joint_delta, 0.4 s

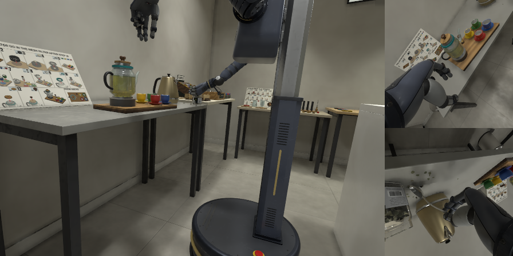R joints 14 86 -61 105 -68 -22 24, 501 -479 902, 93 -36 -4, 25 72 -65, 0, tips 15 42 124, 24 53 125, 5 53 125, -10 43 56, -22 42 51. L joints 46 107 -44 132 103 -48 -2, 382 345 1096, 0 0 -100, -86 51 0, 46, tips 15 -16 124, 24 -77 125, 6 -78 126, -10 -40 66, -22 -39 60. Torso joints 746. Base. Camera -29 1023 931, 31 -93 -19, -94 -33 7

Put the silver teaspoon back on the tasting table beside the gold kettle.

R494509501489452501555500t503515494i498493497m500495498r500500500l500500500 L500500500500500500500499t501500500i500500500r500500500l501500500
